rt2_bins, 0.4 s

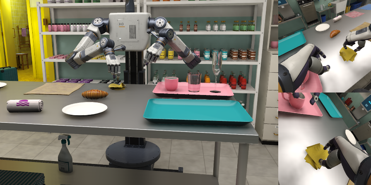R 493 -3 970, 0 0 -100, 83 56 0, 24, tips 15 19 124, 16 74 125, 7 43 74, -10 40 66, -21 39 59. L 471 177 1052, -7 -42 -91, -98 18 -1, 17, tips 15 -24 125, 15 -70 126, 6 -43 74, -10 -40 66, -21 -39 59. Base. Camera 2134 417 1288, -96 -16 -24, -17 99 -1

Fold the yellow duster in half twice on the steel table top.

0 127 132 126 130 128 181 191 128 128 128 128 128 128 128 128 128 128 128 128 128 128 128 128 128 128 128 128 128 209 128 128 128 128 128 128 128 128 128 128 128 128 128 128 128 128 128 128
